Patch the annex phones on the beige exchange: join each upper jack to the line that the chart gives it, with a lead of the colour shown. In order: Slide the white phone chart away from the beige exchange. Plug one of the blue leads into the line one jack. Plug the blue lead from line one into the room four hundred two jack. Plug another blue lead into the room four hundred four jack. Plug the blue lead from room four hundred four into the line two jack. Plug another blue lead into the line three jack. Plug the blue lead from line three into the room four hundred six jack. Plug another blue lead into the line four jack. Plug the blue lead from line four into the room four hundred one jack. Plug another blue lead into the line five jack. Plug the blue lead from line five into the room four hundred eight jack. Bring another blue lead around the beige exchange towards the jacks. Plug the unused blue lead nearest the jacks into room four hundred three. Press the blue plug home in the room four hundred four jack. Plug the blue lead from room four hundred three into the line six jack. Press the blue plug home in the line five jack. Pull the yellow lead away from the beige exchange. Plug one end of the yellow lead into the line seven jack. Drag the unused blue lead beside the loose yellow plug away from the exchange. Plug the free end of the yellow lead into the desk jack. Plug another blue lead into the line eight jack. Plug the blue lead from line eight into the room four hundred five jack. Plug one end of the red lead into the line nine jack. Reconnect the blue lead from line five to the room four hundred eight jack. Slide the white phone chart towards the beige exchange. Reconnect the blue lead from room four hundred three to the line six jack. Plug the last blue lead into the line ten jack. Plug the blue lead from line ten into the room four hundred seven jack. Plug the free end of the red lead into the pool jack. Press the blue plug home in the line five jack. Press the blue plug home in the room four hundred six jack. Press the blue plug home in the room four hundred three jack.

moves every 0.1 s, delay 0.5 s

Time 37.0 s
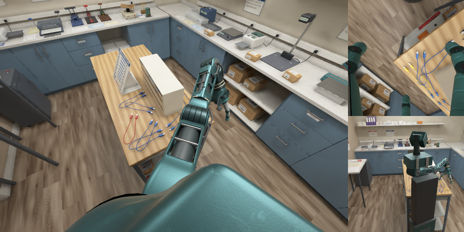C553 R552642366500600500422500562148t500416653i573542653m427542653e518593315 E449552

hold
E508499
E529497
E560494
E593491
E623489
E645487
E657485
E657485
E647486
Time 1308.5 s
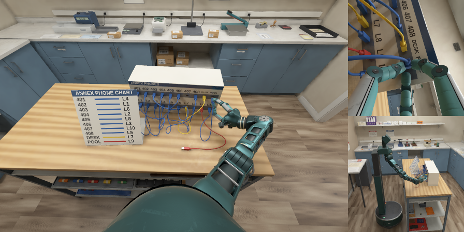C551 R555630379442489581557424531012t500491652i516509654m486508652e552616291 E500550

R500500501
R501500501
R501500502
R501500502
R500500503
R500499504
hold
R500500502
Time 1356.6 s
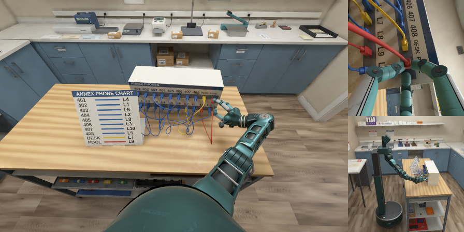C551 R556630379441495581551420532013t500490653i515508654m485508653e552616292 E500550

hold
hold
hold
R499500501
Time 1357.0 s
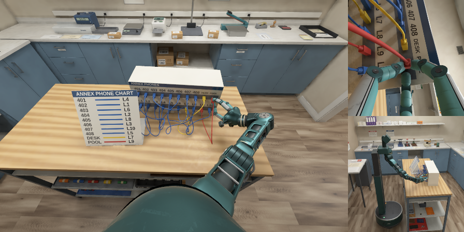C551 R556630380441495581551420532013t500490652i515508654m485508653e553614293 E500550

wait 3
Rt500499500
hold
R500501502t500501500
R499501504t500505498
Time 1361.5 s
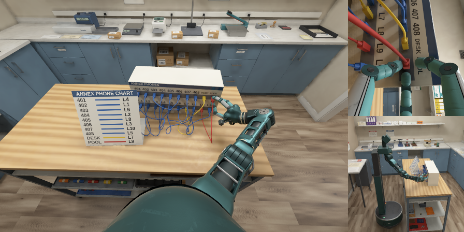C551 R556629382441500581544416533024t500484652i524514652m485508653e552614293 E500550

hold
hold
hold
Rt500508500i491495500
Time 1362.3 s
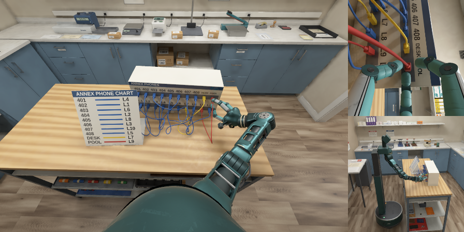C551 R554630377441500581544416533024t500484652i524514652m485508653e550620290 E500550

Ri486492493
Rt500503499i485491492
Rt500506497i484491490
Rt500508496i483490488
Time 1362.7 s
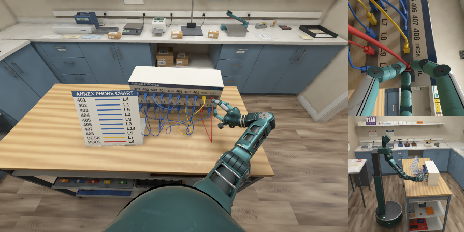C551 R554630377441500581544416533012t500491653i514508652m485508653e550619290 E500550

Rt500511494
Rt500513493
hold
hold
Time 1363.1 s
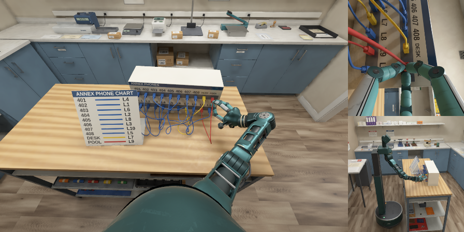C551 R554630377441500581544416533008t500489654i507504651m485508653e550619290 E500550

R499500503
R499500506
R499500508
R500500510
R500501512
R500501513t500503499i489494493
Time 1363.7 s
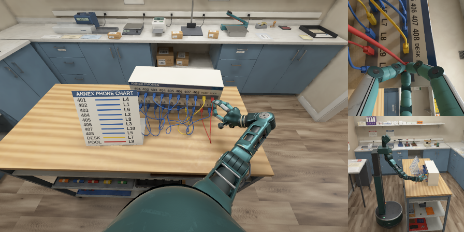C551 R555630377441500581544416532007t500490653i507504651m485508653e550620290 E500550

R499502513t500504499i484491489
R499502512t500505499i483490488
Rt500508498
Rt500510496
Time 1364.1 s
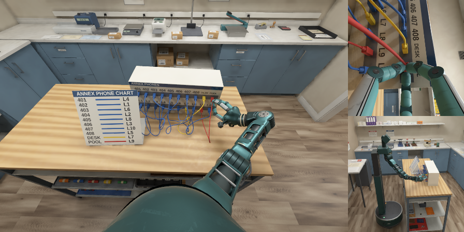C551 R554629379440500580544416533007t500490653i507504651m485508653e551618292 E500550

Rt500512494
hold
R499501511
hold
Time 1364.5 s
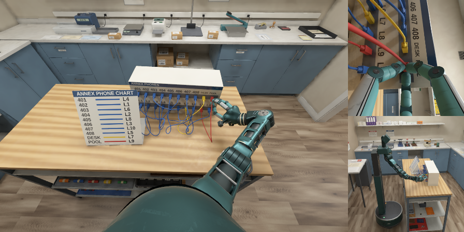C551 R554629381440500580544416533007t500489654i507504650m485508653e551616294 E500550

hold
hold
hold
R500502511
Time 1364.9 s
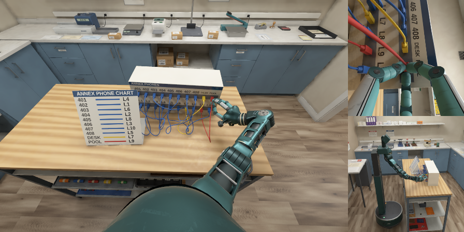C551 R554629381440500580544416533007t500490653i508504651m485508653e551616294 E500550

hold
R501502511
R502503510
hold
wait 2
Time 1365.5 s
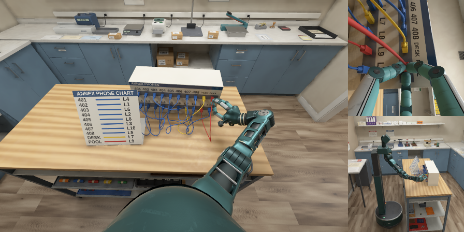C551 R555629381440500580544416533007t500490653i508504651m485508653e551616294 E500550

hold
hold
hold
hold
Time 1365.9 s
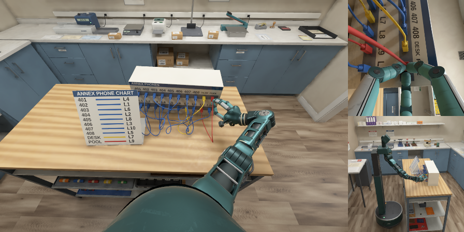C551 R555630381440500580544416533007t500491653i508505651m485508653e552615294 E500550

R500501508
R500501505
R500501503
R500501501
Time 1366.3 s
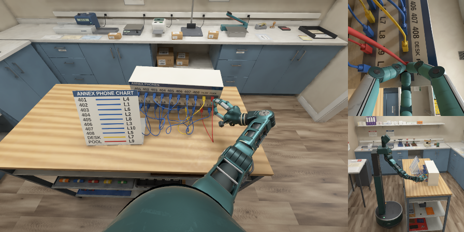C551 R555630381440500580544416533007t500491653i508505651m485508653e552615294 E500550

R500501500
hold
hold
Rt500491500i507504500
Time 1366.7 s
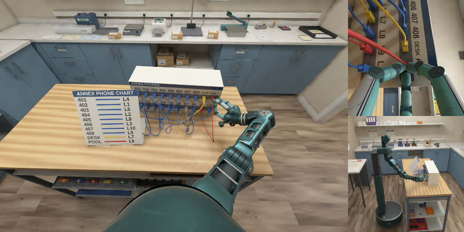C551 R555629380440500580544416533007t500491653i508504651m485508653e552616293 E500550

Rt500488498i509505499
R500500501t500489497
Rt500494500i509505499
Rt500501501i511506501
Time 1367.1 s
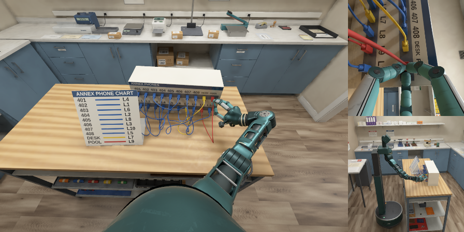C551 R555630379441500580544416533007t500491653i508504651m485508653e551617291 E500550

Rt500504502i508505503
Rt500505501
Rt500503500i501501502
hold
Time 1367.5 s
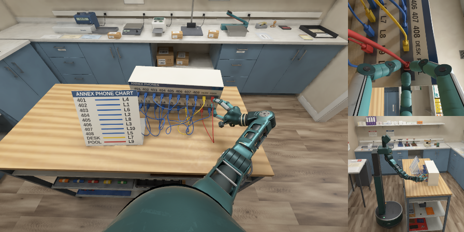C551 R555630379441500581544417533020t500480651i515509650m485508653e551617291 E500550

hold
R505500497
R510500495
R515499493
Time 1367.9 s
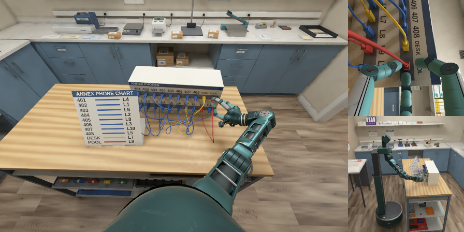C551 R555630379441500581544416533025t500483653i524514652m485508653e551617291 E500550

R518498492
R517497493
R514497495
R508498497
R503499499
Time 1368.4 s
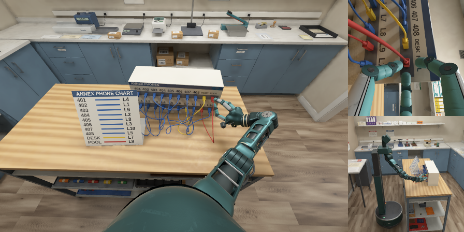C551 R558630378441500581544416533024t500484652i524514653m485508653e552616291 E500550

hold
hold
hold
R500497500e500497500
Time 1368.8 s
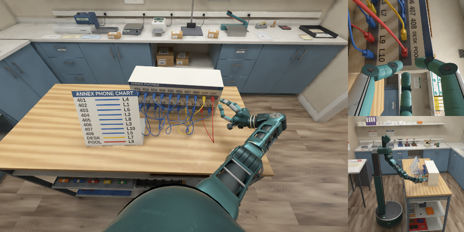C551 R565629375441500581544417533024t500484652i524514653m485508653e557611291 E500550

R500491500e500492500
R500484500e500485500
R499479500e500481500
R499474499e499479500
R499473499e500478500
R500476500e500477500
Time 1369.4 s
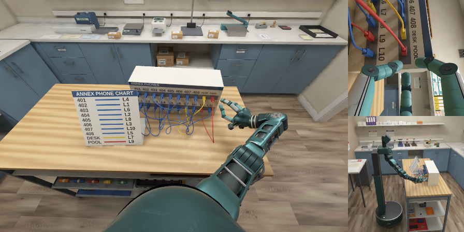C551 R565628375441500581544417533024t500484652i524514653m485508653e557610291 E500550

R500478500e500477500
R500477500e500477500
R500477500e500477500
R500477500e500477500
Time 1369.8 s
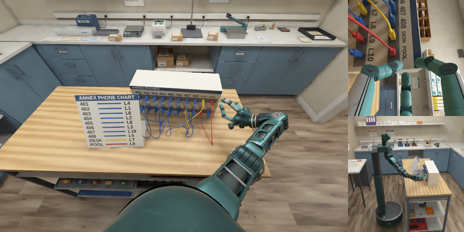C551 R565627375441500581544416533024t500484652i524514653m485508653e557611291 E500550

R500476500e500477500
R500477500e500477500
R500478500e500477500
R500478500e500477500
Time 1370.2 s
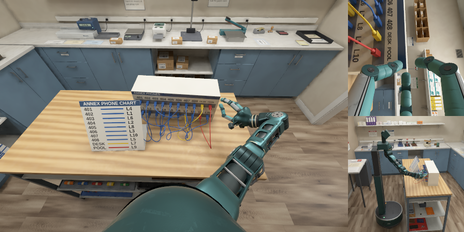C551 R565627375441500581544417533024t500484652i524514653m485508653e557611291 E500550

R500478500e500477500
R500478500e500478500
R500481500e500479500
R499486500e500480500
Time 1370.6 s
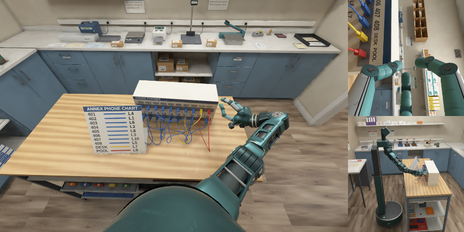C551 R565627375441500581544416533024t500484652i524514653m485508653e557611291 E500550

R499493500
hold
hold
hold
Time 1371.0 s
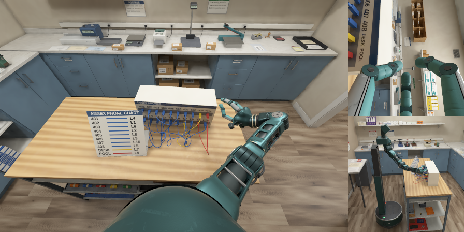C551 R565627375441500581544416533024t500484652i524514653m485508653e557611291 E500550

hold
Rm496503500
Rm491505499
R500500500m491505499
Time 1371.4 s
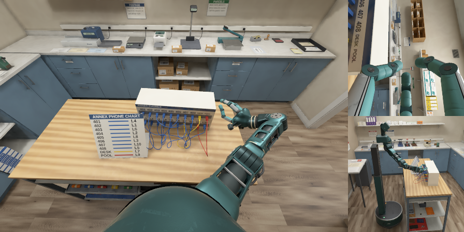C551 R565629375441500581544417533024t500484652i524514653m485508653e557611291 E500550

Rm489506500
Rm487507500
Rm489506500
hold
hold
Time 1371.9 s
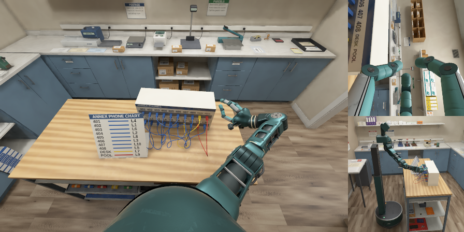C551 R565628375441500581544416533026t500484652i524514653m482510653e557611291 E500550

hold
R493505500499499498500
R485510500497498495500
R475517500496498492500
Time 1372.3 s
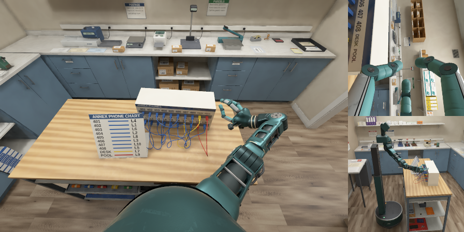C551 R565629375441500581544416533037t500484652i524514653m468518652e557611291 E500550

R469520499495498490500
R466523498494498489500
R467523498494499488500
R467523498495500487500
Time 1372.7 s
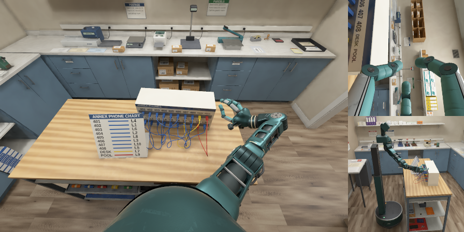C551 R564629375440501580543416533039t500484652i524514653m465520652e557611291 E500550

R466523497495502487500
R465523496495503487500
R464523496496504488500
R463523496497505488500
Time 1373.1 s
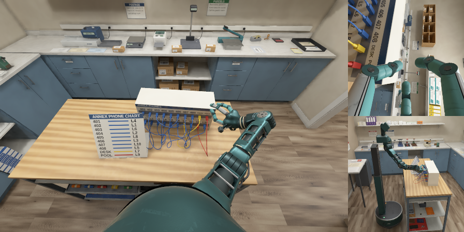C551 R552637375439515578531414540039t500484652i524514653m465520652e548622289 E500550

R464523495497506487500
R465522494498507487500
R465522493499507488500
R464522491499507489500
